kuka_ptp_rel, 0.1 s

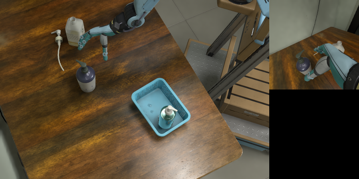R joints -48 36 -5 113 -163 22 -131, 724 424 196, 9 66 -75, 99 -14 0, 96, tips 15 -12 123, 21 101 126, 4 106 125, -13 107 122, -28 104 102. Torso joints 625. Camera 350 1121 1591, 10 -39 -91, -95 -32 3

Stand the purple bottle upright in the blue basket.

PTP_REL {A1 -0.09, A2 0.61, A3 0.17, A4 -0.36, A5 0.44, A6 0.28, A7 -0.27}
